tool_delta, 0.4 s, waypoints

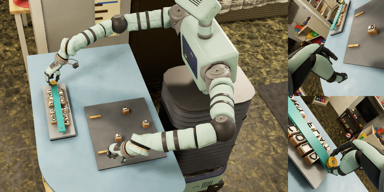R -345 1252 1263, -1 100 -1, -88 -1 -48, 12, tips 5 22 105, 22 55 106, 5 37 58. L -17 1203 805, 0 100 0, 90 0 -43, 27, tips 12 -12 104, 13 -67 105, 5 -36 62. Base. Camera 1308, 5 72 69, 100 -8 0

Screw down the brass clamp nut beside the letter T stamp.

R500500500500500500495t490502500i507498500m500500501 L500500500t500500500i500500500m500500500 B500500500
